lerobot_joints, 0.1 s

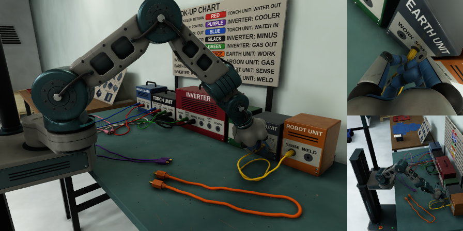R joints 72 -54 48 95 -19 -1 67, 685 -230 56, 66 13 -74, 20 -98 0, 4, tips 0 -6 155, -12 0 130, 0 17 157, 23 0 97. Torso joints 593. Base. Camera 88 -726 391, 45 85 -28, 88 -47 -2
{"j1.pos": 72.4, "j2.pos": -54.3, "j3.pos": 48.0, "j4.pos": 95.0, "j5.pos": -19.2, "j6.pos": -0.9, "j7.pos": 66.9, "grip.pos": 2, "thumb_x.pos": 0.0, "thumb_y.pos": -6.4, "thumb_z.pos": 155.3, "index_x.pos": -11.9, "index_y.pos": 0.0, "index_z.pos": 129.8, "middle_x.pos": 0.0, "middle_y.pos": 16.6, "middle_z.pos": 157.2, "ring_x.pos": 23.5, "ring_y.pos": 0.0, "ring_z.pos": 97.0, "t1.pos": 593.5, "forward.pos": 0.0, "left.pos": 0.0, "turn_left.pos": 0.0}

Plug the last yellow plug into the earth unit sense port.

{"j1.pos": 71.5, "j2.pos": -53.8, "j3.pos": 48.3, "j4.pos": 93.9, "j5.pos": -19.2, "j6.pos": -0.7, "j7.pos": 67.2, "grip.pos": 0, "thumb_x.pos": 0.0, "thumb_y.pos": 2.8, "thumb_z.pos": 149.6, "index_x.pos": -12.5, "index_y.pos": 0.0, "index_z.pos": 129.3, "middle_x.pos": 0.0, "middle_y.pos": 7.2, "middle_z.pos": 152.9, "ring_x.pos": 24.0, "ring_y.pos": 0.0, "ring_z.pos": 98.7, "t1.pos": 593.5, "forward.pos": 0.0, "left.pos": 0.0, "turn_left.pos": 0.0}
